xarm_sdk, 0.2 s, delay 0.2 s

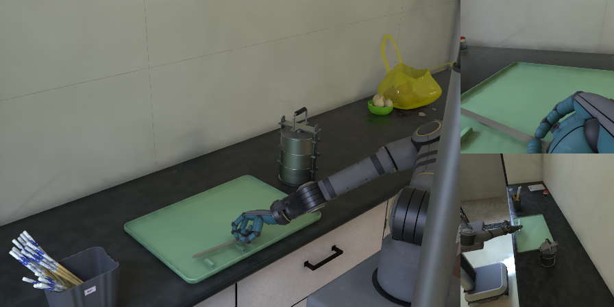R 482 93 28, 1 72 -69, 100 -1 0, 0, tips 15 35 89, 15 53 90, 5 38 53. Base. Camera -385 852 819, 69 -58 -43, -65 -76 -1
arm.set_servo_cartesian([482.4, 92.7, 28.2, -180.0, -46.0, 89.5])
arm.set_gripper_position(0)
arm.move_thumb(15.3, 35.1, 89.3)
arm.move_index(14.9, 53.2, 90.5)
arm.move_middle(5.3, 37.5, 52.6)
base.move(0.0, 0.0, 0.0)

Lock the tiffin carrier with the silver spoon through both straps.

arm.set_servo_cartesian([482.2, 92.8, 43.8, -180.1, -48.1, 89.6])
arm.set_gripper_position(3)
arm.move_thumb(14.8, 37.6, 87.3)
arm.move_index(15.3, 50.1, 89.0)
arm.move_middle(5.3, 37.6, 53.2)
base.move(-0.2, 0.1, 0.0)
